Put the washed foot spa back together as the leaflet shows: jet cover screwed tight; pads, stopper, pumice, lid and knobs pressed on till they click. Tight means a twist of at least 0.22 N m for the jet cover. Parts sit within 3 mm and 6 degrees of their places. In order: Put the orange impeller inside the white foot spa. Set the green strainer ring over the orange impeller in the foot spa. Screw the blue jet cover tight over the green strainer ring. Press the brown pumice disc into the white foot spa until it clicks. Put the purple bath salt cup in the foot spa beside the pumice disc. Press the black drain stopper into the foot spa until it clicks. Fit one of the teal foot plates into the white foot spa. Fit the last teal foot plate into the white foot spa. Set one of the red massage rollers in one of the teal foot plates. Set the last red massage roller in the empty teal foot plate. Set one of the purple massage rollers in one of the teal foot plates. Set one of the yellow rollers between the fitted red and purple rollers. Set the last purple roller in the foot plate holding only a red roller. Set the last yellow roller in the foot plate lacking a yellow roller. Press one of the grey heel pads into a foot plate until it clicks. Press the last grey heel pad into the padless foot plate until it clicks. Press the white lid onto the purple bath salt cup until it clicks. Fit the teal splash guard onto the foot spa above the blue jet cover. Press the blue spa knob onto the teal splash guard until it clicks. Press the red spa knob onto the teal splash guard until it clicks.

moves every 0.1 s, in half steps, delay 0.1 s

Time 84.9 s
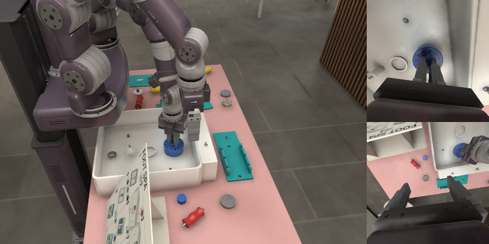C541 R505633400501600500486500599094e455529414 L490699449500600500594500466013e472576466

L498500502500518500500
L498502502500518500500
L498502502500518500500
L498500502500518500500
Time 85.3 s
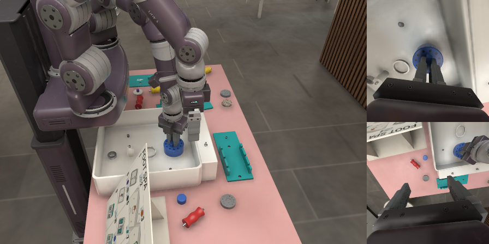C541 R505632400501600500486500599094e455529414 L490699449500600500588500453013e472576466

L498500502500514500500
hold
hold
L498500502500502500500
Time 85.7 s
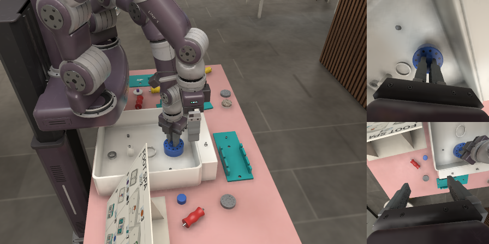C541 R505633400501600500486500599094e455529414 L490699449500600500585500448013e472576466

L498500502500508500500
L498502502500514500500
L498502502500518500500
L498500502500518500500
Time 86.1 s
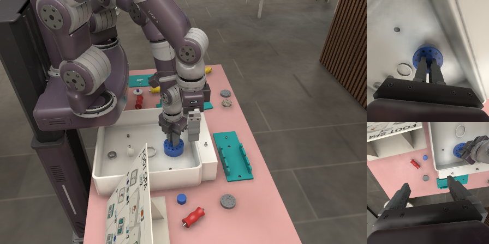C541 R505632400501600500486500599094e455529414 L490699449500600500580500440013e472576466

L498500502500518500500
L498502502500518500500
L498502502500518500500
L498500502500518500500
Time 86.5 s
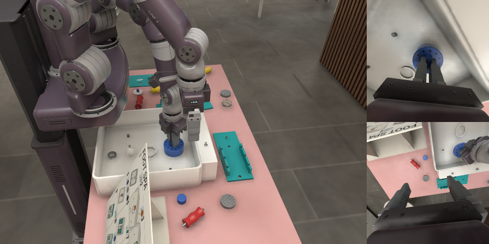C541 R505632400501600500486500599094e455529414 L490699449500600500571500429013e472576466

L498500502500518500500
L498502502500518500500
L498502502500518500500
L498500502500518500500
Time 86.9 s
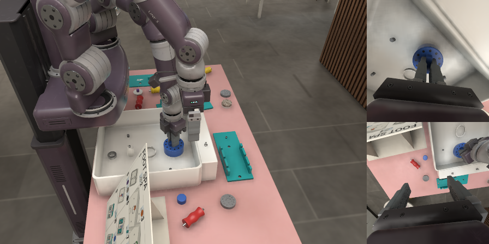C541 R505632400501600500486500599094e455529414 L490699449500600500560500420013e472576466

L498500502500518500500
L498502502500518500500
L498500502500518500500
L498500502500518500500
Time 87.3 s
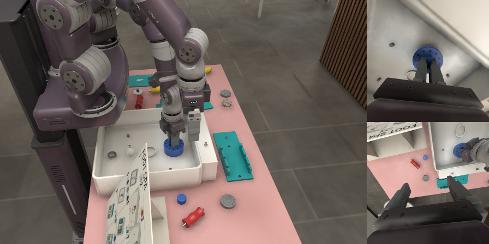C541 R505633400501600500486500599094e455529414 L490699449500600500549500413013e472576466

L498502502500518500500
L498502502500518500500
L498500502500518500500
L498500502500520500500
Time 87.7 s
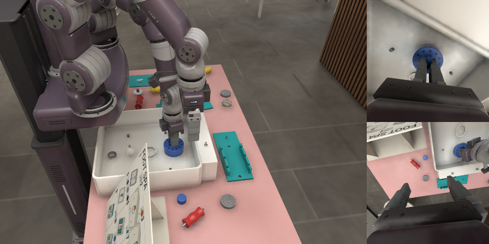C541 R505633400501600500486500599094e455529414 L490699449500600500536500407013e472576466

L498500502500520500500
L498502502500518500500
L498502502500518500500
L498500502500518500500
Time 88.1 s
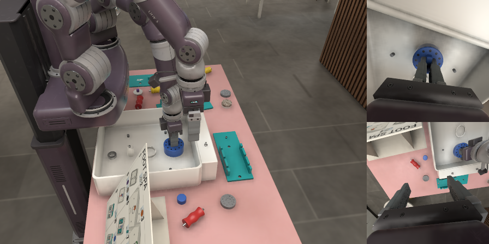C541 R505632400501600500486500599094e455529414 L490699449500600500522500402013e472576466

L498500502500518500500
L498500502500518500500
L498502502500518500500
L498502502500518500500
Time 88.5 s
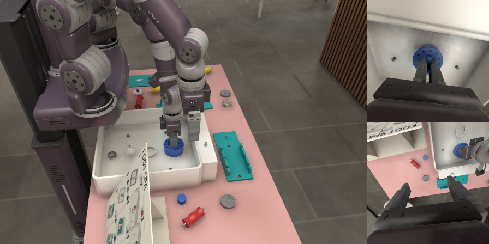C541 R505632400501600500486500599094e455529414 L490699449500600500508500400013e472576466

L498500502500518500500
L498500502500518500500
L498500502500518500500
L498502502500518500500
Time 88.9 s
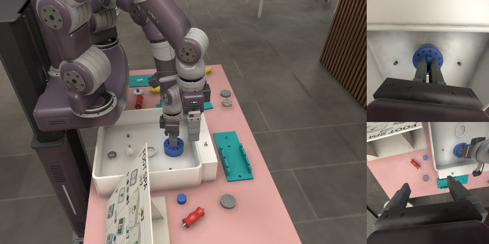C541 R505633400501600500486500599094e455529414 L490699449500600500494500400013e472576466

L498502502500518500500
L498500502500518500500
L498500502500518500500
L498500502500518500500
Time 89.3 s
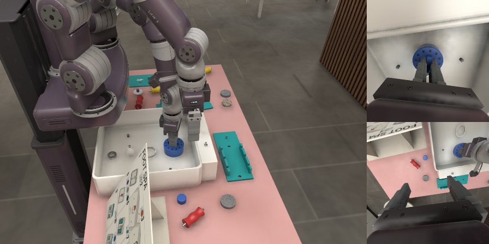C541 R505633400501600500486500599094e455529414 L490699449500600500482500402013e473576466

L498502502500516500500
L498502502500518500500
L498500502500518500500
L498500502500518500500
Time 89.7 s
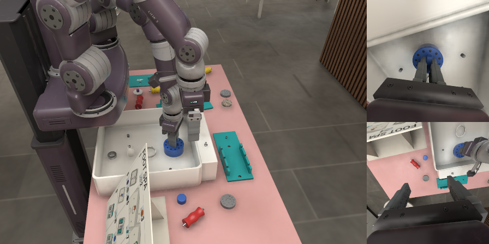C541 R505633400501600500486500599094e455529414 L490699449500600500467500406013e473576466

L498500502500518500500
L498502502500516500500
L498502502500510500500
L498500502
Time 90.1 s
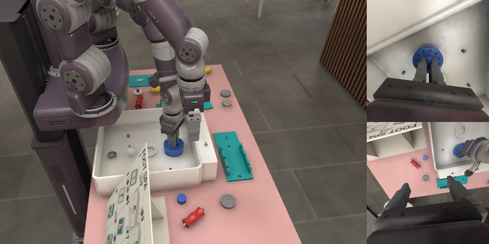C541 R505632400501600500486500599094e455529414 L490699449500600500457500410013e473576466

hold
hold
hold
L498498502500500500540
L498498502500500500540
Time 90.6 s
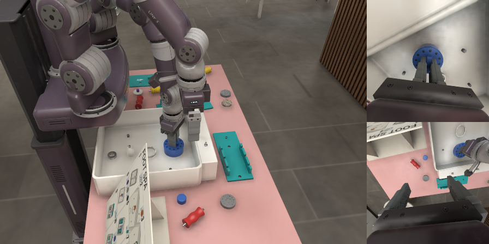C541 R505633400501600500486500599094e455529414 L490699449500600500456500410027e473576466

L500498500500500500531
hold
L498498502
hold
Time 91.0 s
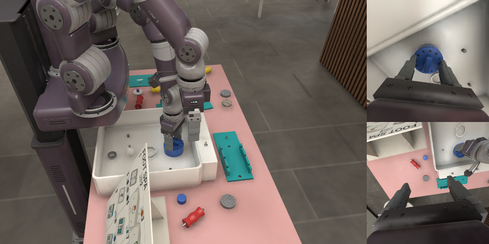C541 R505633400501600500486500599094e455529414 L490699449500600500456500410058e473576466

L498498500
L498496500
L498494500
hold
L498498500500488500500
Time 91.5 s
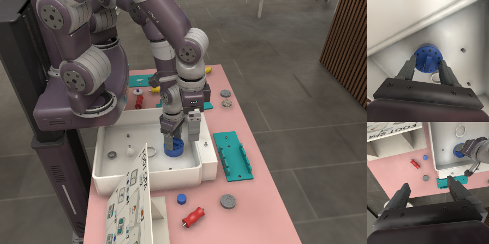C541 R505633400501600500486500599094e455529414 L490699449500600500456500410058e472576466

L500500502500470500500
L500500502500448500500
L500498500500428500500
L498498500500414500500
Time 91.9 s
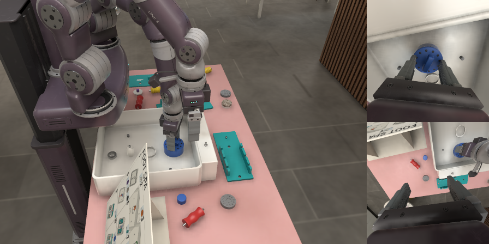C541 R505633400501600500486500599094e455529414 L490699449500600500493500400058e473576466

L498498500500404500500
L498498500500400500500
L500498500500400500500
L500498500500402500500
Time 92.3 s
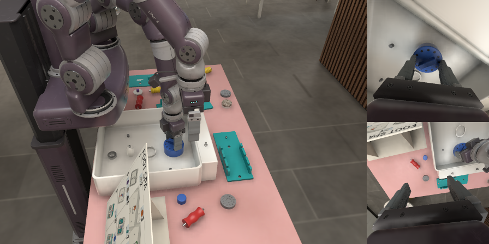C541 R505633400501600500486500599094e455529414 L491699449500600500563500423058e473576466

L500498502500400500500
L498498502500402500500
L498498502500404500500
L498498502500402500500
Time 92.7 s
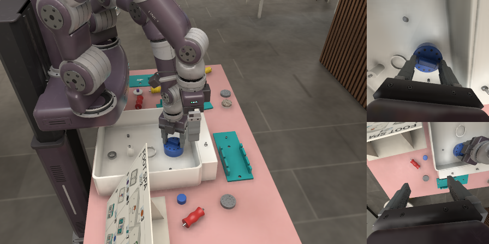C541 R505633400501600500486500599094e455529414 L491698449500600500599500488058e473576466

L498498502500402500500
L498500502500404500500
L498500502500406500500
L496498502500414500500
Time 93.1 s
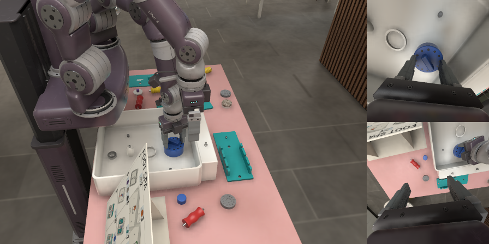C541 R505633400501600500486500599094e455529414 L491699449500600500581500559058e473576466

L496498502500426500500
L498498502500444500500
L498498502500460500500
L498500502500478500472
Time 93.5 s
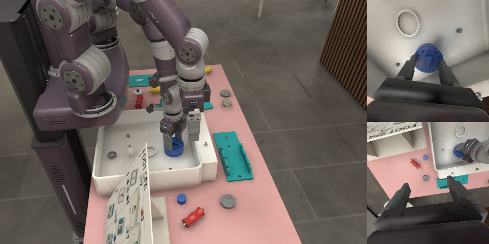C541 R505633400501600500486500599094e455529414 L490698449500600500546500589058e472576466

L498502502500492500500
L498502502
L498502502
hold
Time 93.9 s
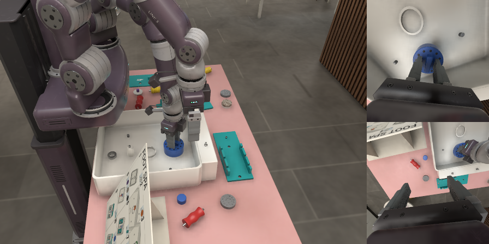C541 R505633400501600500486500599094e455529414 L490699449500600500543500590030e473576466

hold
L498498502
hold
hold
L498498502500500500470
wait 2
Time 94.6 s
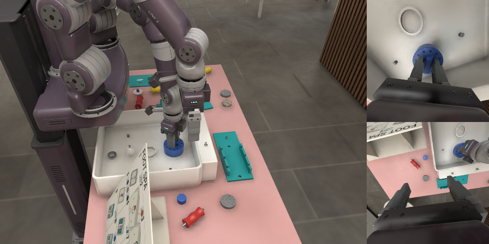C541 R505633400501600500486500599094e455529414 L490699450500600500543500590013e473576466

L498500502
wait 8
L498500502500504500500
L498500502500512500500
L498500502500518500500
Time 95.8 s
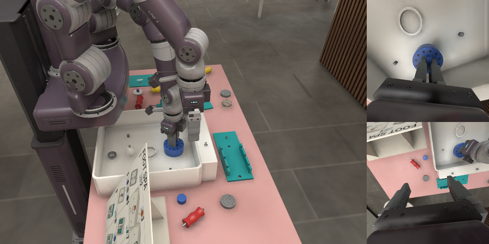C541 R505633400501600500486500599094e455529414 L490699450500600500547500588013e473576466

L498500502500518500500
L498502502500518500500
L498502502500518500500
L498500502500518500500
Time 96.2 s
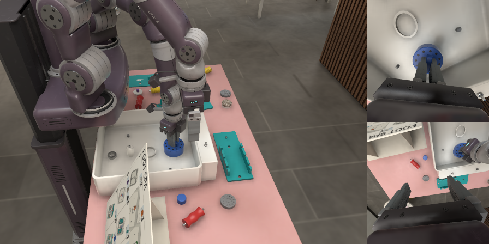C541 R505633400501600500486500599094e455529414 L490699450500600500559500581013e473576466

L498500502500518500500
L498502502500518500500
L498502502500518500500
L498500502500518500500
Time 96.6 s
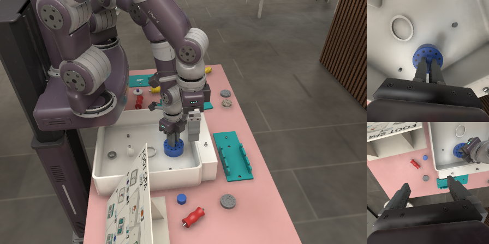C541 R505633400501600500486500599094e455529414 L490699450500600500569500572013e473576466

L498500502500518500500
L498502502500518500500
L498502502500518500500
L498500502500518500500
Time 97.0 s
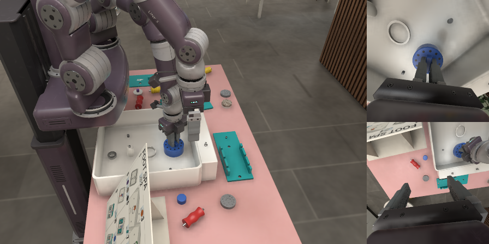C541 R505633400501600500486500599094e455529414 L490699450500600500578500563013e473576466

L498500502500518500500
L498500502500518500500
L498502502500518500500
L498502502500518500500
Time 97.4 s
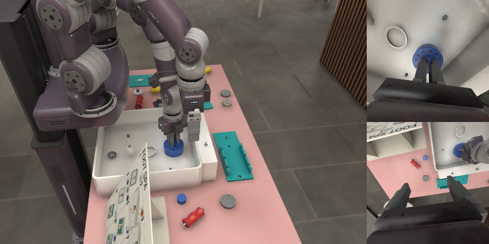C541 R505633400501600500486500599094e455529414 L490699450500600500587500550013e473576466

L498500502500518500500
L498500502500518500500
L498500502500518500500
L498502502500518500500
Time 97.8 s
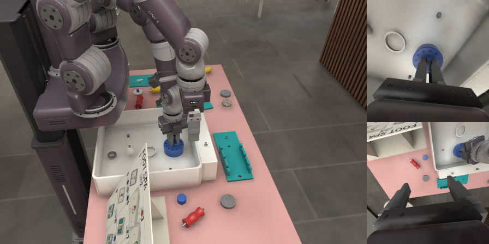C541 R505633400501600500486500599094e455529414 L490699450500600500593500538013e473576466

L498502502500518500500
L498500502500518500500
L498500502500518500500
L498500502500518500500
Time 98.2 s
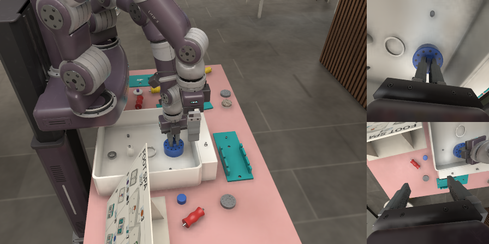C541 R505633400501600500486500599094e455529414 L490699450500600500597500525013e473576466

L498502502500520500500
L498502502500520500500
L498500502500518500500
L498500502500518500500
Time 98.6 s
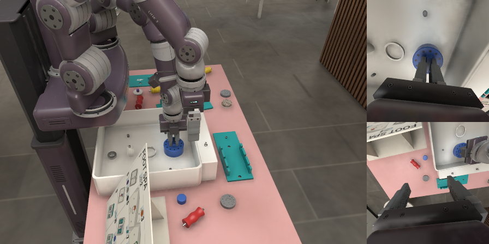C541 R505633400501600500486500599094e455529414 L490699450500600500599500512013e473577466

L498500502500518500500
L498502502500518500500
L498502502500518500500
L498500502500518500500
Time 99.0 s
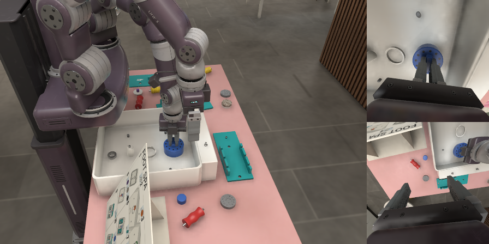C541 R505632400501600500486500599094e455529414 L490699450500600500600500496013e473577466

L498500502500518500500
L498500502500518500500
L498502502500518500500
L498502502500518500500
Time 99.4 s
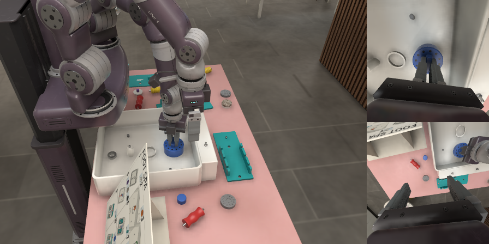C541 R505633400501600500486500599094e455529414 L490699449500600500598500482013e473577466

L498500502500518500500
L498500502500518500500
L498500502500518500500
L498502502500518500500
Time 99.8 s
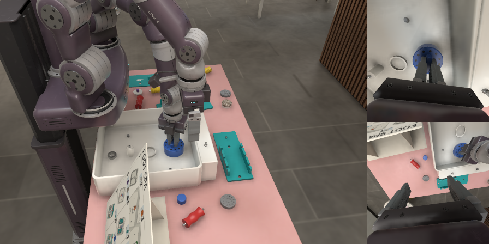C541 R505633400501600500486500599094e455529414 L490699449500600500595500469013e473577466

L498502502500518500500
L498500502500518500500
L498500502500518500500
L498500502500518500500
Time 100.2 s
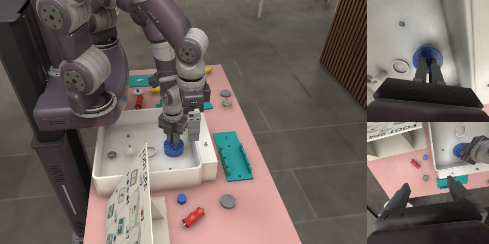C541 R505633400501600500486500599094e455529414 L490699449500600500590500456013e473577466

L498502502500518500500
L498502502500512500500
L498502502500506500500
hold
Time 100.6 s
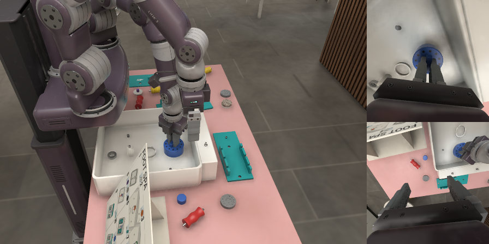C541 R505632400501600500486500599094e455529414 L490699449500600500585500448013e473577466

hold
hold
L498500502500506500500
L498500502500514500500
L498500502500518500500
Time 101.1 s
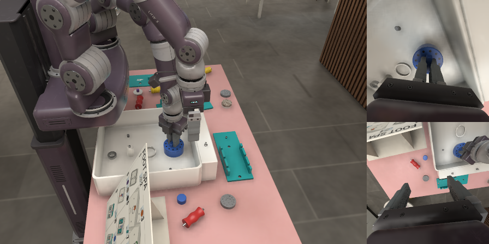C541 R505633400501600500486500599094e455529414 L490699449500600500583500444013e473577466

L498502502500518500500
L498502502500518500500
L498500502500518500500
L498500502500518500500
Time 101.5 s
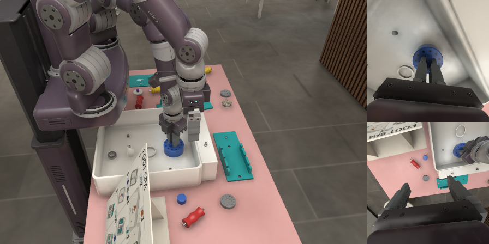C541 R505632400501600500486500599094e455529414 L490699449500600500575500434013e473577466

L498500502500518500500
L498502502500518500500
L498500502500518500500
L498500502500518500500
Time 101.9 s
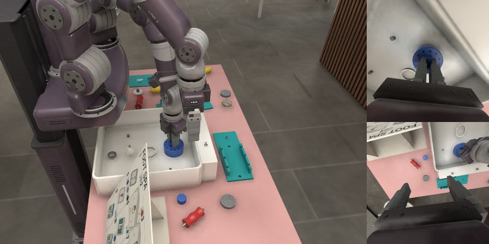C541 R505632400501600500486500599094e455529414 L490699449500600500564500423013e473577466

L498502502500518500500
L498502502500518500500
L498500502500518500500
L498500502500518500500
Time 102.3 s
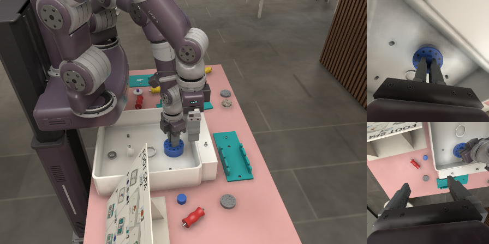C541 R505633400501600500486500599094e455529414 L490700449500600500553500415013e473577466

L498500502500518500500
L498502502500518500500
L498500502500518500500
L498500502500518500500
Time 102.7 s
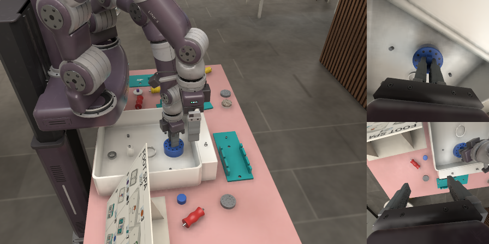C541 R505632400501600500486500599094e455529414 L490700449500600500541500409013e473577466

L498502502500518500500
L498500502500518500500
L498500502500518500500
L498502502500518500500
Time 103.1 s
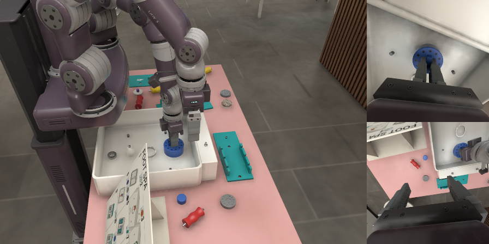C541 R505633400501600500486500599094e455529414 L490700449500600500527500404013e473577466

L498500502500518500500
L498500502500518500500
L498502502500518500500
L498500502500518500500
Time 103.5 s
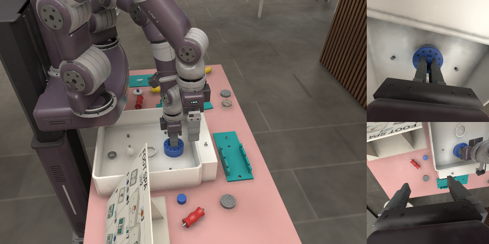C541 R505633400501600500486500599094e455529414 L490700449500600500514500401013e473577466

L498500502500518500500
L498502502500518500500
L498500502500518500500
L498500502500518500500
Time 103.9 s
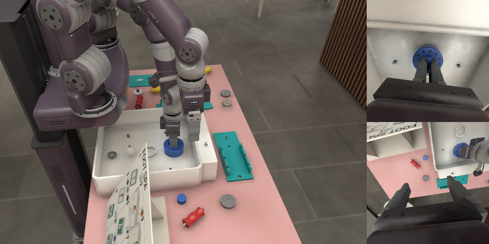C541 R505633400501600500486500599094e455529414 L490700449500600500500500400013e473577466

L498502502500518500500
L498500502500518500500
L498500502500518500500
L498502502500518500500
